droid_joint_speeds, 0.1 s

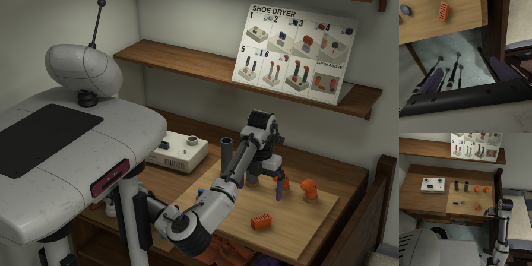R joints 117 95 -61 111 106 -115 -1, 427 -371 1108, 0 0 -100, 0 -100 0, 110. Torso joints 641. Base. Camera -759 -910 2064, 73 46 -51, 51 -86 -3

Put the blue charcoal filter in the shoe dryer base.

[0.01, 0.01, 0.01, 0.02, 0.01, 0.00, 0.02, 0.00, 0.000, 0.061, 0.080, 0.00]
